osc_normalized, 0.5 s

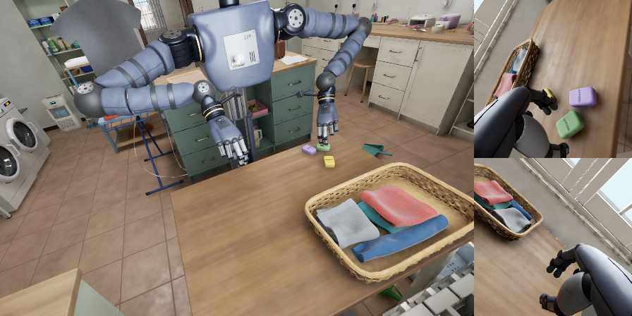R 431 -170 182, 13 2 -99, 98 14 14, 35, tips 15 22 125, 24 72 126, 6 72 125, -10 40 66, -22 39 59. L 322 234 53, 11 13 -98, -75 66 0, 56, tips 15 -11 124, 24 -82 126, 7 -82 125, -10 -40 66, -22 -39 59. Base. Camera 956 -301 584, -78 19 -59, 34 93 -15

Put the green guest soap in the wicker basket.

[0.000, 0.000, 0.000, 0.000, 0.000, 0.000, 0.28, 0.000, 0.000, 0.000, 0.000, 0.000, 0.000, 0.000, 0.000, 0.000, 0.000, 0.000, 0.000, 0.000, 0.000, 0.000, 0.005, -0.026, -0.042, 0.000, 0.000, 0.000, -0.17, 0.000, 0.000, 0.000, 0.000, 0.000, 0.000, 0.000, 0.000, 0.000, 0.000, 0.000, 0.000, 0.000, 0.000, 0.000, 0.000, 0.000, 0.000]
